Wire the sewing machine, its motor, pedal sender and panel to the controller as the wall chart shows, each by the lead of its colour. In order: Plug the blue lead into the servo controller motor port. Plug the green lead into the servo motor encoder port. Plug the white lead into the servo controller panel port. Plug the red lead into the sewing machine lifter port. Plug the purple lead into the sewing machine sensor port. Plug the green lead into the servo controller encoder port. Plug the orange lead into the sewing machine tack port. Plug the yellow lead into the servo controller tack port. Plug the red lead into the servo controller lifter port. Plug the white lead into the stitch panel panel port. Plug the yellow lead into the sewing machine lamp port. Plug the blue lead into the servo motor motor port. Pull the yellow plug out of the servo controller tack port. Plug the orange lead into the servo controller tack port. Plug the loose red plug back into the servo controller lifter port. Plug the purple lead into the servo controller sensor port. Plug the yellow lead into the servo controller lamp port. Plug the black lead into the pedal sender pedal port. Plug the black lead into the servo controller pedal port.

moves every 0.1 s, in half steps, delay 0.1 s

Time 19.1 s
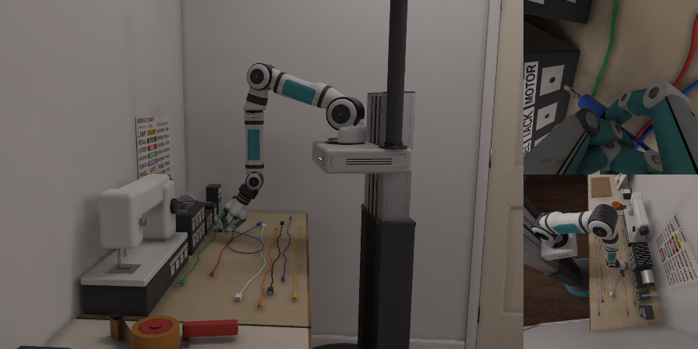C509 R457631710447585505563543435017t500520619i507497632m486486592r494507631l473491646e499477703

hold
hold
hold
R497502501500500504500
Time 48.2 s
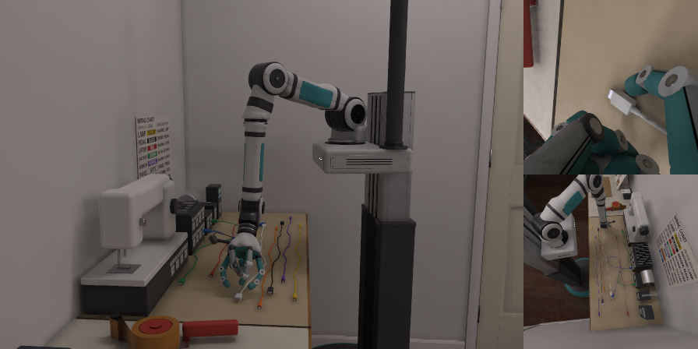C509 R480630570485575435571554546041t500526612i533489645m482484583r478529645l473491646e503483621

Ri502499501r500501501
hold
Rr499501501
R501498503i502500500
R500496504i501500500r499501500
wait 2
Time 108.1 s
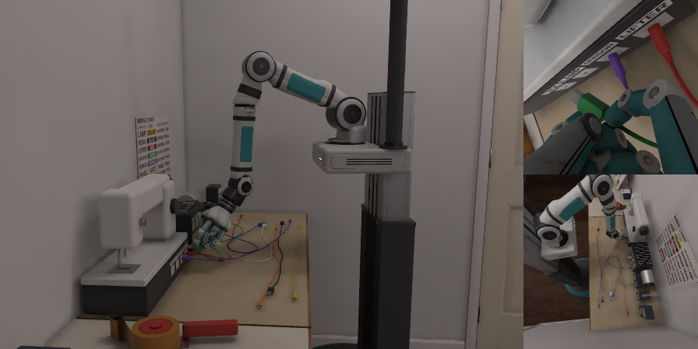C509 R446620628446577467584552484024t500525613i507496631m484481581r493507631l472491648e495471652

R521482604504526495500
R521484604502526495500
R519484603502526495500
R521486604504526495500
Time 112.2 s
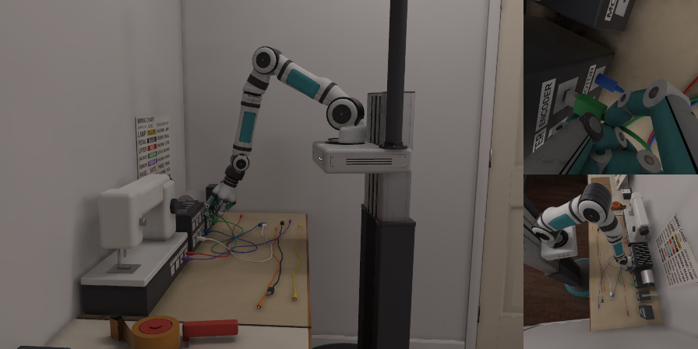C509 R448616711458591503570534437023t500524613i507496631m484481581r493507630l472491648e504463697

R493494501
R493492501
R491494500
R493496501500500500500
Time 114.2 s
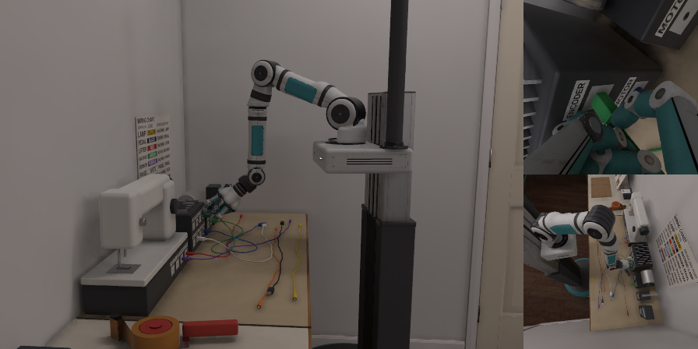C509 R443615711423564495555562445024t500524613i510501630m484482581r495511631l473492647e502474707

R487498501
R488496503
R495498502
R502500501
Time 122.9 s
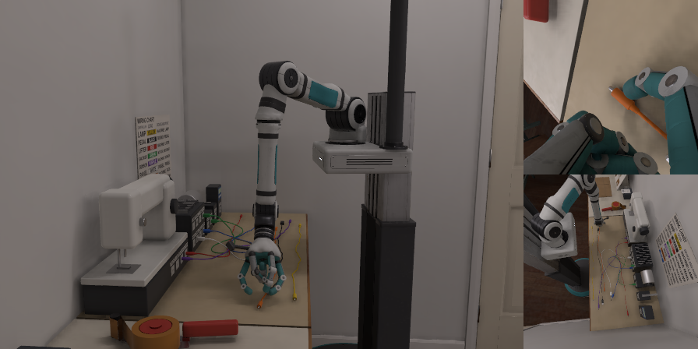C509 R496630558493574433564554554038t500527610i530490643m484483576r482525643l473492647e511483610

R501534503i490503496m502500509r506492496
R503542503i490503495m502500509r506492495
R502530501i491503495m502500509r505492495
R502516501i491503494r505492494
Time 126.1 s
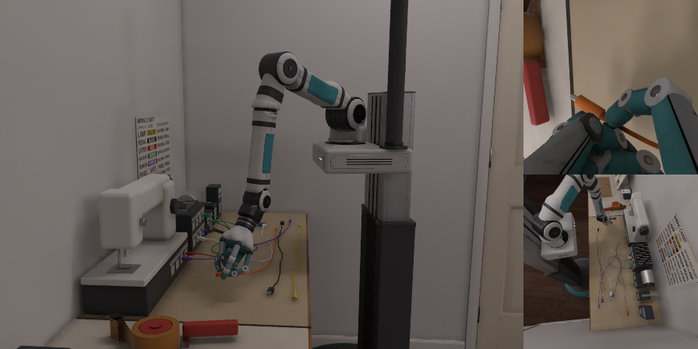C509 R467623568459577451581555520023t500525613i508496630m484481580r494506629l473492647e511475615

R457490533503532499500
R460492535503532499500
R464494536503534499500
R468494538502534496500
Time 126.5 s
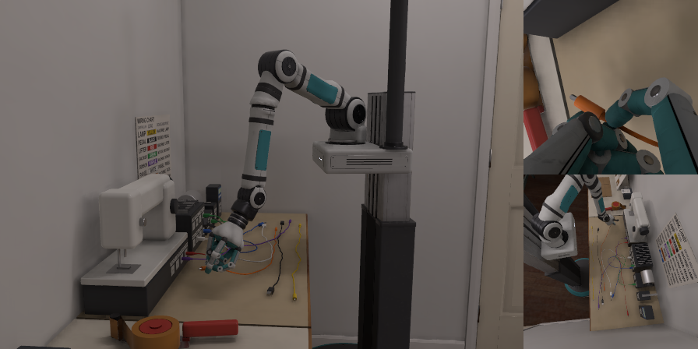C509 R458621576450579464584554501023t500525613i508496630m484481580r494506629l473492647e510474617

R472496538502532495500
R475496537502532495500
R479498537501532494500
R482500536499532493500
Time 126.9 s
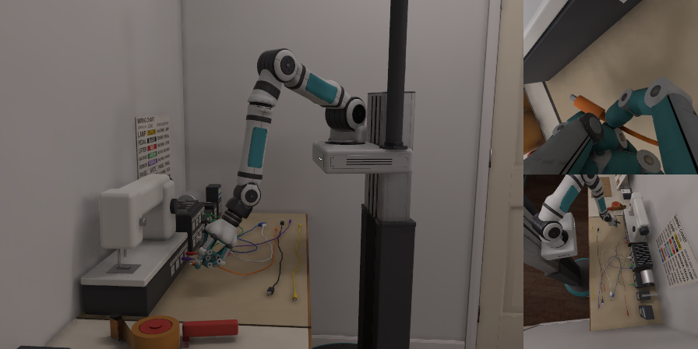C509 R452621584447581476585550481023t500525613i508496630m484481580r494506629l473492647e510473618

R484502535499532493500
R488502532497532492500
R489504530497532492500
R490508528496532489500
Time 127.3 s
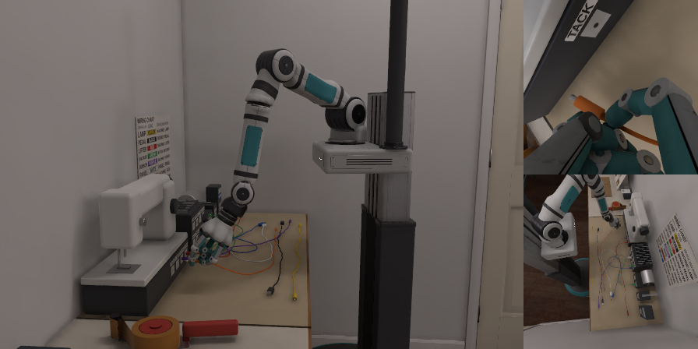C509 R448622591447584487580544460022t500525613i508496630m484481580r494506629l473492647e508473620

R492510527496530489500
R495510526496530489500
R495512522494528489500
R493514516493526490500
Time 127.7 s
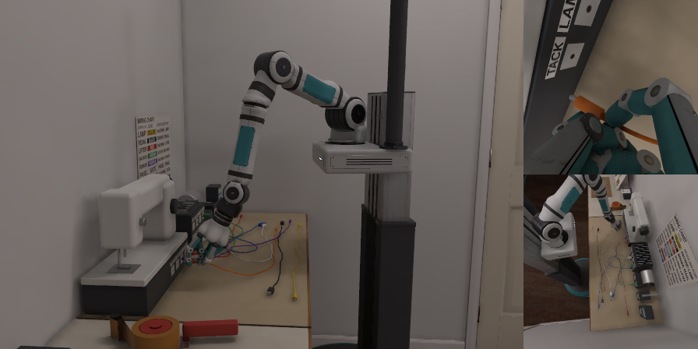C509 R447625595452588495574537444022t500525613i508496630m484481581r494506629l473492647e507474620

R489518515495522491500
R486522511494516493500
R485522509
R485520509
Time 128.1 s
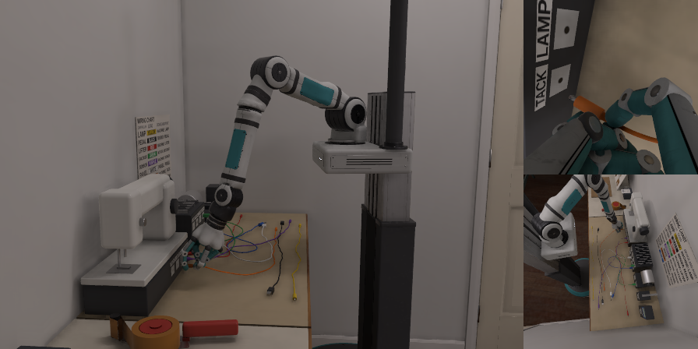C509 R444629598457590497567530432022t500525613i508496630m484481580r494506629l473492647e504478622

hold
hold
R504498502
hold
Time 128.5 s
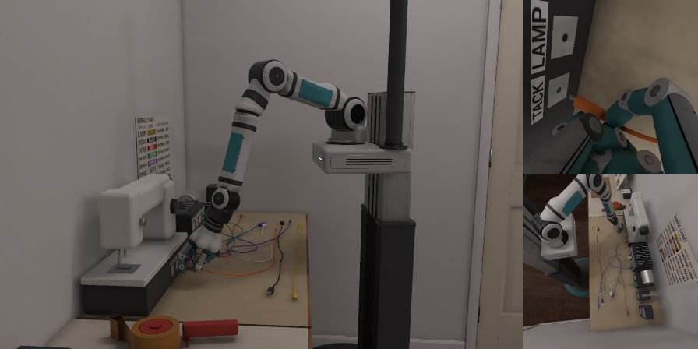C509 R442632598457590497567530432022t500525613i508496630m484481581r494506629l473492647e503481622

R501500503
R496500500501500503500
R492502499
R490502498500502504500
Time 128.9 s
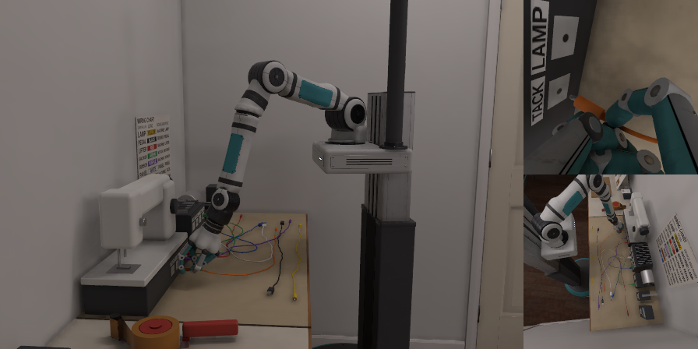C509 R441632598456590498567531433022t500525613i508496630m484481581r494506629l473492647e502482622

R489502500500502504500
R491500500
R492500503499500502500
R494498504
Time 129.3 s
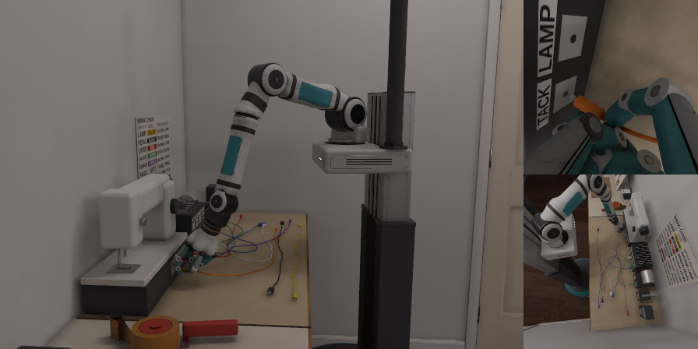C509 R439633598454589498566533432022t500524613i508496630m484481581r494506629l473492647e502484622

R495498502499500502500
R495496502
R494496504
R491496505
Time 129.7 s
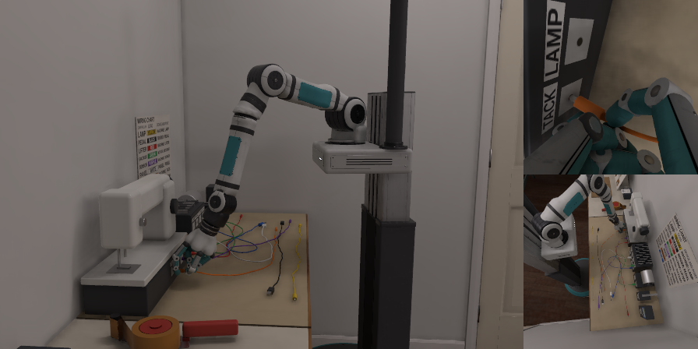C509 R437633598453588498565533432022t500525613i508496630m484481581r495506629l473492647e501484622

R489496504499500502500
hold
hold
hold
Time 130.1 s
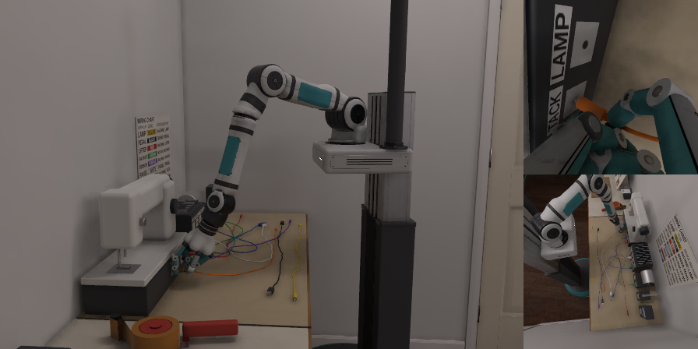C509 R436633598453588498565533432022t500524613i509497630m484481581r496508629l473492647e501484622

hold
R492496503500494509500
R488496503503486519500
R485496504500482524500
R483494503498480528500
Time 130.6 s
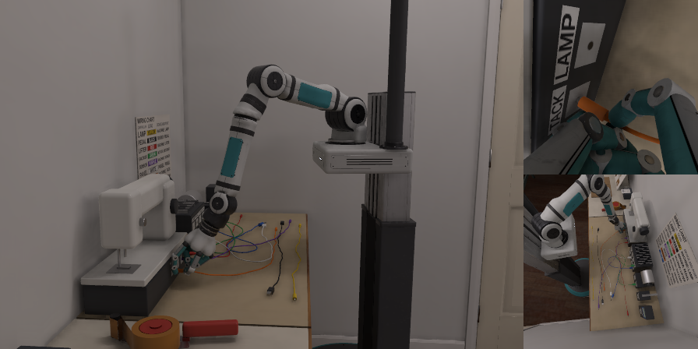C509 R435633598447584496567539437023t500525613i510499630m484481581r496509630l473492647e501485622

R483494503498480530500
R486494502496480529500i492500495
R484494502496484524500i492499495
R479494502498488519500
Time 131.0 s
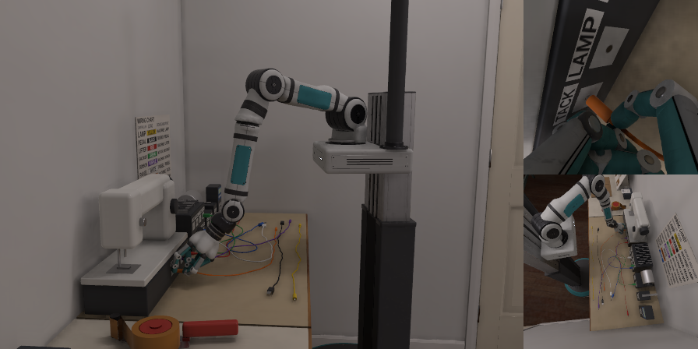C509 R434632599434574487567550445024t500524614i510500630m484481581r495510630l473492647e500488623

R481492503499492513500
R488490503
R487492501
R488498497
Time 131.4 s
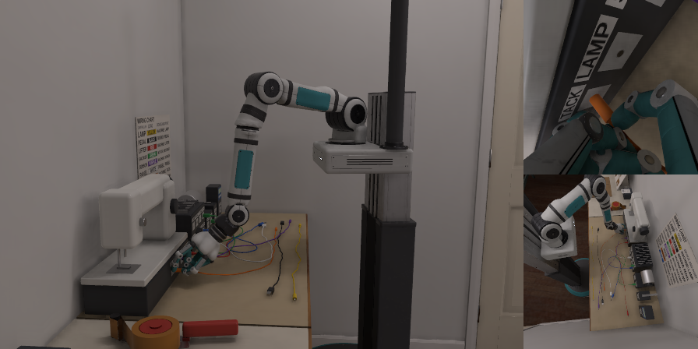C509 R433632599430569482566555449024t500525613i510501629m484481581r494509630l473492647e499490623

hold
R487496499
R494496499
R501496498
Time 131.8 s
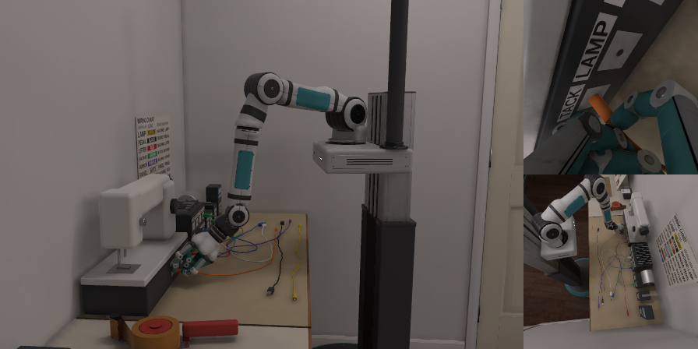C509 R433632599429569482566555449024t500524614i510501629m484481581r494509630l473492647e499490623

R505498498
R508498497
R507498499
Ri493502495r506496495
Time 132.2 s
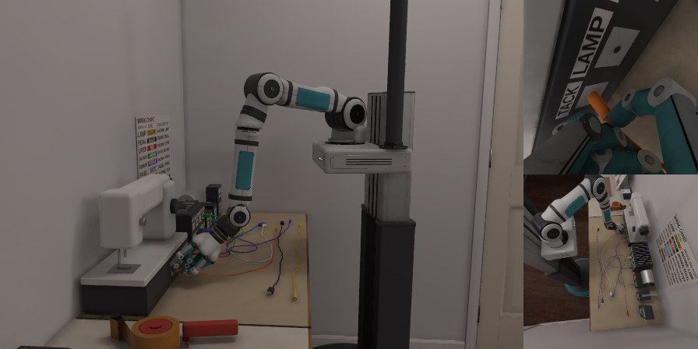C509 R434632598429568482566555448022t500524613i510497630m484481581r493506630l473492647e499490622

hold
Ri493503494
Rm501500503
R505496502i495502496r504498497
R508496501m501500503
R508498501m501500503
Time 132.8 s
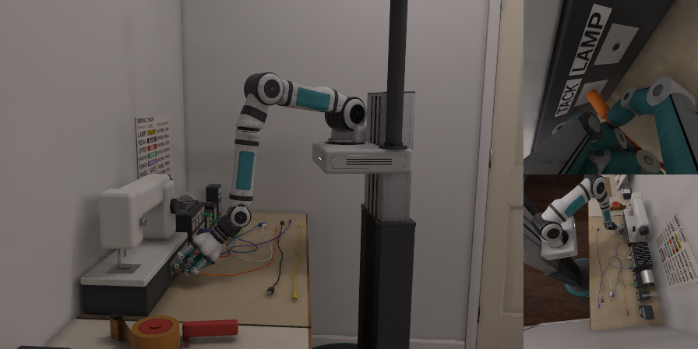C509 R434632598429568482566555448022t500525613i509497630m484481579r493505630l473492647e499490622

R508498501
R508498501
hold
hold
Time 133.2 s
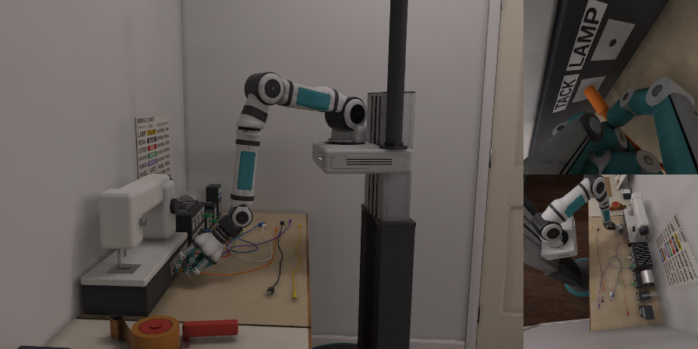C509 R436632598429568482566555448022t500525612i509497630m484482579r493505629l473492647e500490622

hold
Ri501500500m501500503r499501501
Rr499501500
Ri502500502m501500503r500503502
Ri502500502r500503502
Ri502500502r500503502
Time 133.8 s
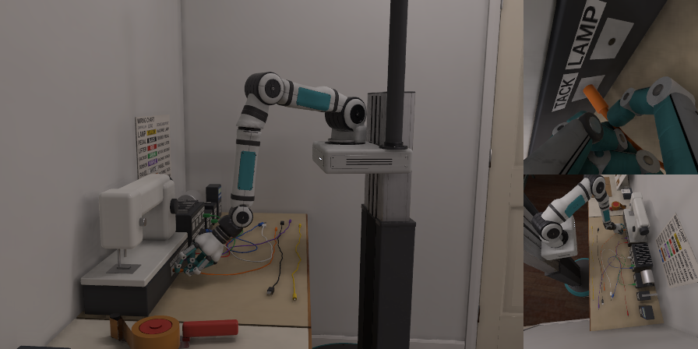C509 R436632598429568482566555449023t500525612i510497631m485482578r493506630l473492647e500490622

Ri502499502r500503502
Ri502499502
Ri502499502r499503502
Ri502499502
Ri502499502r499502502
Ri503500502m501500503r499502502
Ri503500502r499502502
R504496502i504499502m501500504r498503502
R515486500500498500500i504499502m501500504r498503502
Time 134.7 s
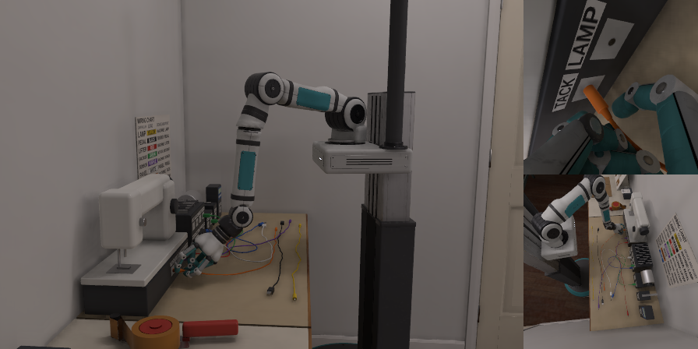C509 R436632598429568482566555449027t500525611i516495636m485482578r491513635l473492647e500490622

R532476497500492500500i504499502r498503502
R552468491501482498500i504499502r498503502
R567468486501474498500i504498502r498503502
R578474482501468498500i504498502r498503502
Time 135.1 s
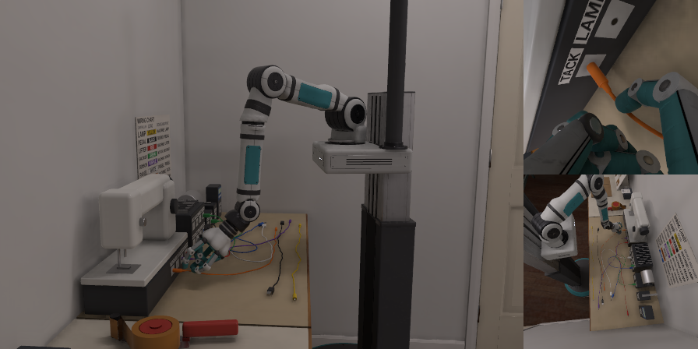C509 R444627596431569476571555455029t500525611i520494638m485482578r489516637l473492647e502485621

R585482481503464499500i504498502r497503502
R584486479503462499500i504499502m501500504r497503502
R583488476503462499500i504499502r497503502
R581488475503462499500i504499502r498503502
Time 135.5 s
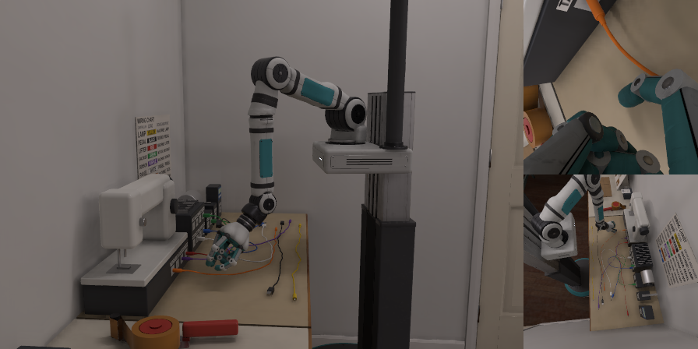C509 R461624591440570461580555476032t500525612i524492640m485482577r486519640l473492647e505479620

R582488478503462499500i504499502r498504502
R578490478501462498500i504499502r498504502
R576492477501462498500i504499502r498504502
R576492477503462499500i504499502r497503502
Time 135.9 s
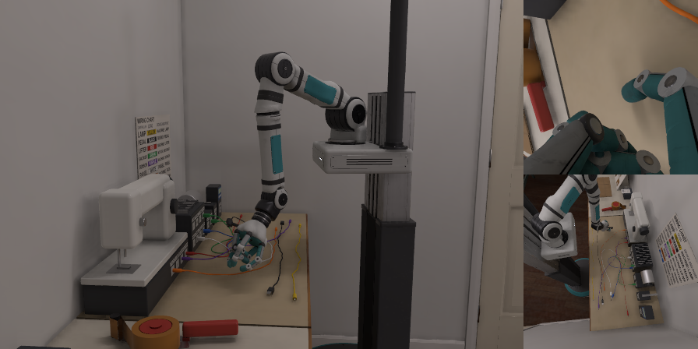C509 R481622585455572446584555503036t500526611i529491643m485482578r483524642l473492647e508475618

R578494478503462499500i504498501r497503501
R579496476502462501500i504499501r497503501
R578496478502462501500i503499501m501500504r498504501
R579498476502462501500r498503501
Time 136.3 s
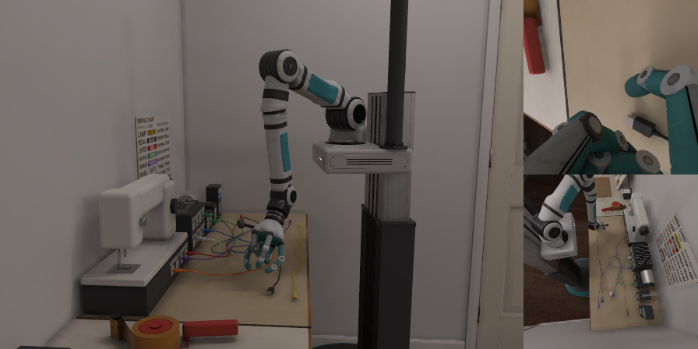C509 R498621579471573438579555527039t500525612i534489644m485482577r480527644l473492647e512474615

R581502475503464499500
R581506475503466499500i501499501
R576512477502468501500r499501501
R562522484502472501500
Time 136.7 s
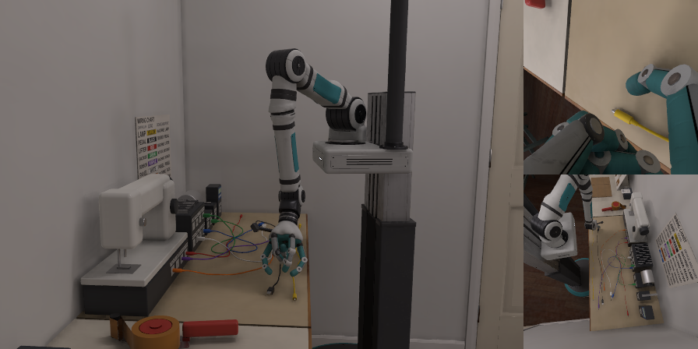C509 R515623573487574434570554547040t500526611i535488645m485482577r479529645l473492647e517475609

R545530487500478500500i501500501
R527530494500488500500i501500501r499501501
R511524500500494500500i501500501
R504514502r499501501
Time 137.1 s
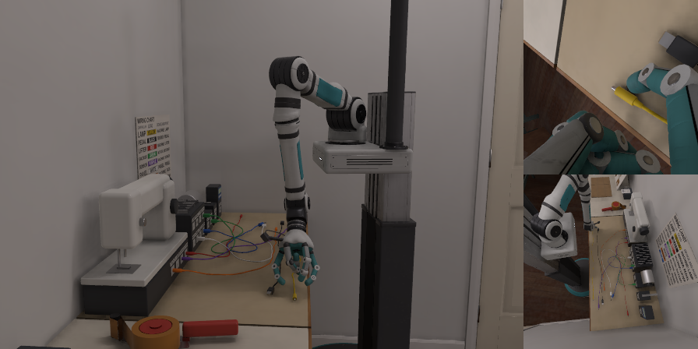C509 R521629571494575434564554555042t500526611i536488646m485482577r478530646l473492647e518481605

Ri501500500m501500504
hold
Rm501500504
Ri498501501r501499501
hold
Ri496501499r503496499
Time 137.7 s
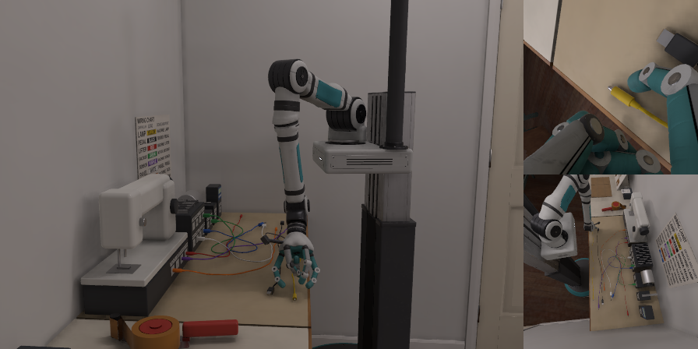C509 R522630571494575434564554555042t500526611i536488647m485482577r477531647l473492647e518482605

Ri496501499
Ri496501499r503496499
Ri496501499m501500504r503496499
Ri496501498r503496498
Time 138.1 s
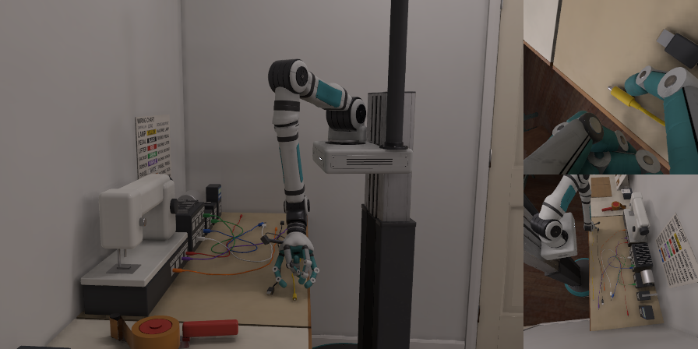C509 R522630571494575434564554555039t500526611i532490646m485482576r480527646l473492647e518482605

Ri496501498r503496498
Ri496501498r503496498
Ri496502498
Ri496502498r503497498
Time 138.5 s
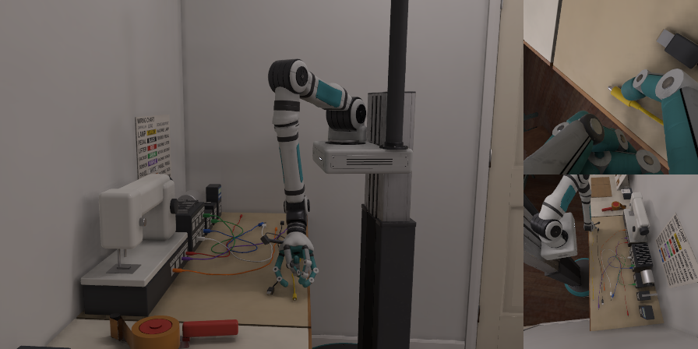C509 R522630571494575434564554555035t500526611i528491644m485483577r483523644l473492647e518482605

Ri496501498r503497498
Ri496501498r503497498
R501500503i496501498r502496498
R497514501500498500500i496501498m501500504r502496498
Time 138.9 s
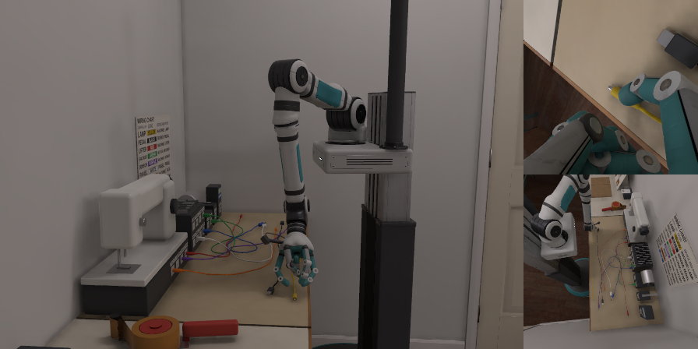C509 R522630571494575434564554555032t500526611i523492642m485482576r487519642l473492647e517482605

R493530501500494500500i496501498r502496498
R493530501500494500500i496501498r502497498
R497522503500496500500i496501498r503497498
R499518502i496501498r503497498
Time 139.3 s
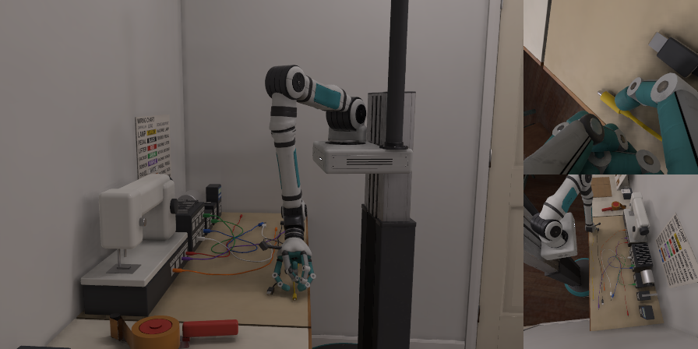C509 R520635571497575434562554557028t500526611i519494639m485483577r489515639l473492647e515488605

R499516502i496501498r502497498
R501512503i496502498r502497498
R503508503i496502498r502497498
R502506501i496502498r502497498
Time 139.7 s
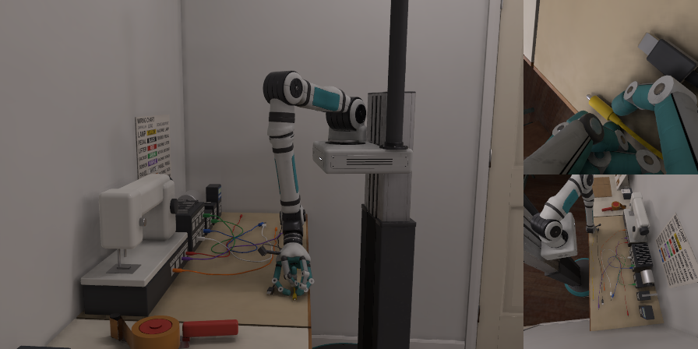C509 R520639571497575434562554557026t500526611i514495637m485482576r492511637l473492647e514491605

R502506501i496501498r502497498
Ri497502498m501500504r503497498
R503504503i497503497r504498497
Rr504499497
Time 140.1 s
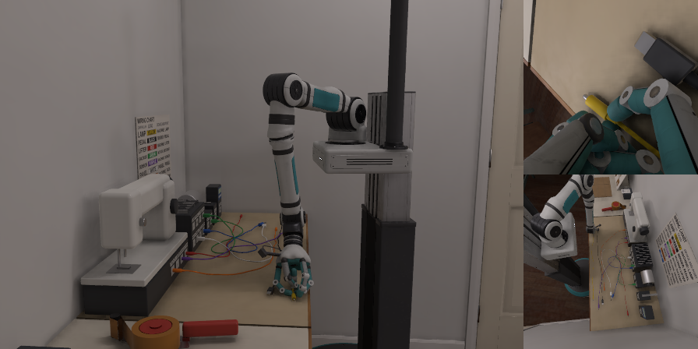C509 R520640571497575434562554557023t500526611i510496635m486483576r493508635l473492647e514492604

R503502503r504500498
R504502502500498500500i500502500r502500500
hold
R503500503r502501500
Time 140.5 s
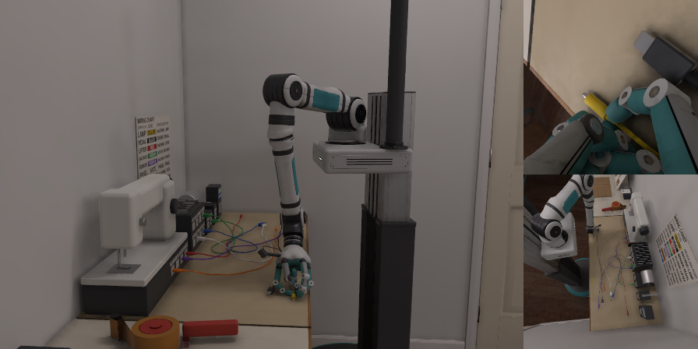C509 R520640571497575433561554558022t500526611i509495634m486483576r493506634l473492647e513492604

hold
hold
Rm502500509r501501500
hold
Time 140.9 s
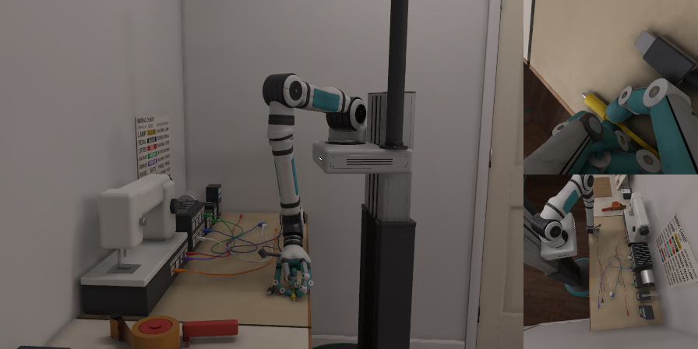C509 R520640572497575433561554558022t500526611i509495634m486482577r493507634l473492647e513492604

Ri501502500m502500509
Rm502500509r501502501
hold
Ri501502501
R503496503
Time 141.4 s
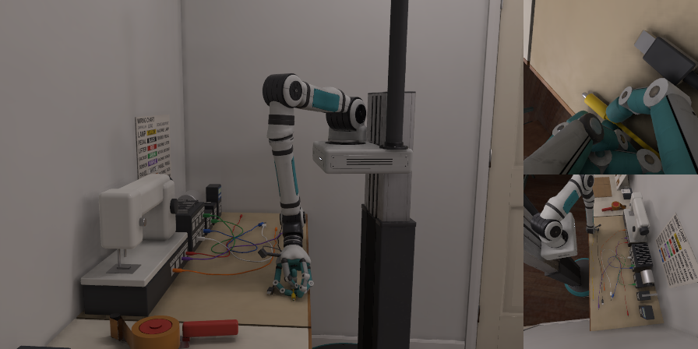C509 R520640571497575433561554558022t500526612i509495634m486482577r493507634l473492647e513492604

R503492503
R503484503r501501500
R502478501
R502474501i499501499
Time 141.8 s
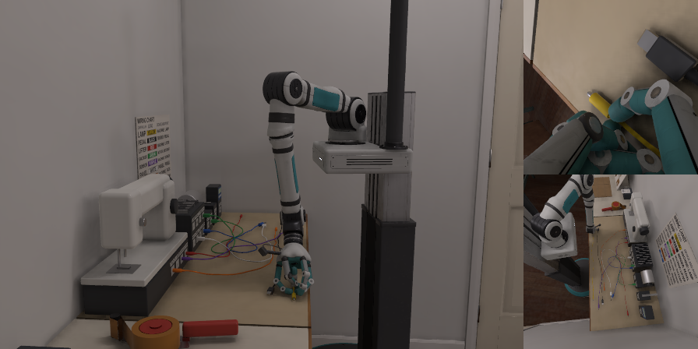C509 R520637572497575434561554558023t500525612i510497635m486482577r494508635l473492647e514489605

R502472501m502500509r501500500
R502482501
R502492501
hold
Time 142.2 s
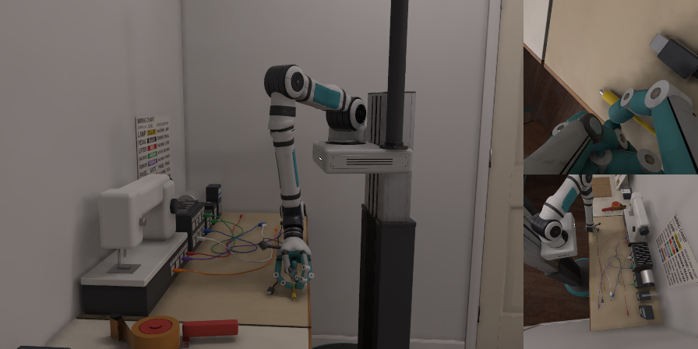C509 R521634572497575434561554558023t500525612i510498634m486482578r495509635l473492647e515486606

hold
R501506503m502501515
R501514503
R502516501
R500514500m503502515
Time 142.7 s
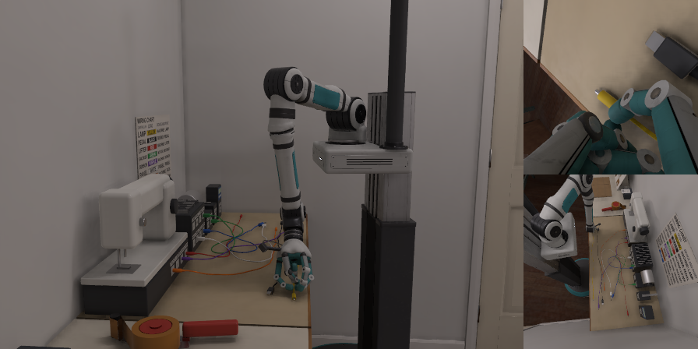C509 R521636572497575434561554558023t500525613i509498634m485481579r495508635l473492647e514488605

R502508501
hold
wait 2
Ri509496507r492508507
Ri515494509r489513509
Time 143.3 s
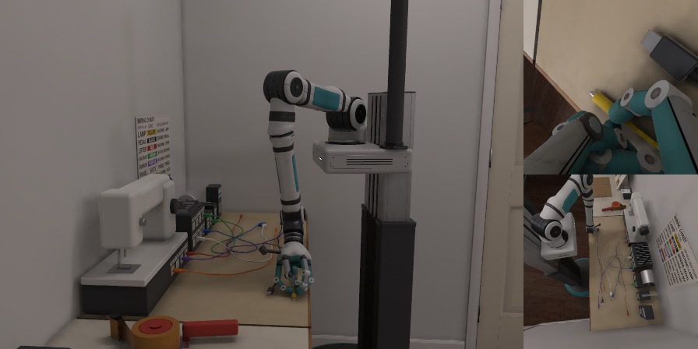C509 R521638572497575434561554558023t500525613i510498634m485481580r495509635l473492647e514490605

Ri516494508r489513508
Ri516495506r490514506
Ri516495505r490514505
Ri518496505r491516505
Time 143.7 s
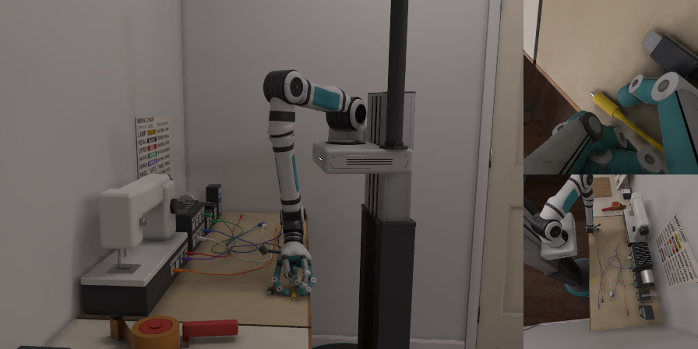C509 R521637572497575433561554558034t500525613i524491643m485481580r484520643l473492647e514490605

Ri519497504r492517504
Ri520499504r494519504
Ri520502503r496521503
R501506503500500500500i521504503r498522503
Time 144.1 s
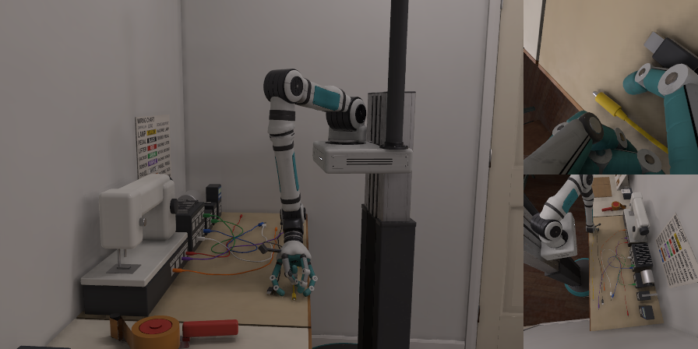C509 R520636571497574433561554558041t500525613i535486645m485481580r476528645l473492647e514489605

Ri519506502r500522502
R503510503
Ri498501501m501500504r502500501
R506500507503502499500i499501500r501499500
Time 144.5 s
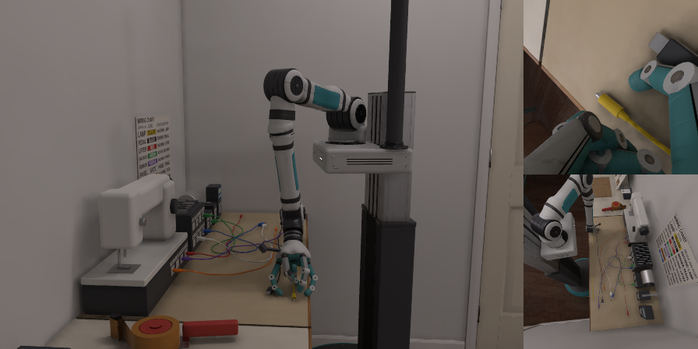C509 R520636571497574433561555557043t500525613i538487646m485481580r476532646l473492647e514489605

R506482507
R503468503500502500500m501500504r500501500
R503464503
R503476503m501500504
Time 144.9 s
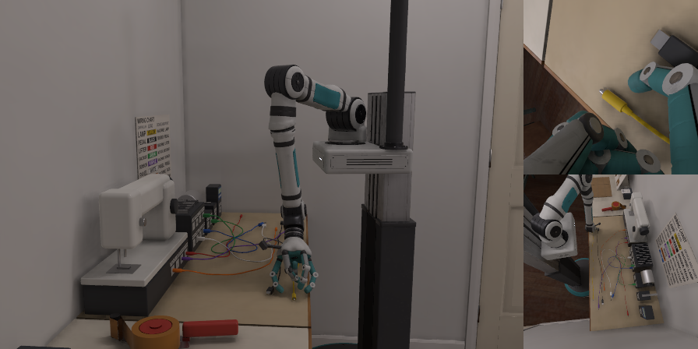C509 R521632572496575433562554557043t500525612i537488646m485481578r477531646l473492647e516483606

hold
Rm501500504
hold
Ri498500501m501500504r502499501
hold
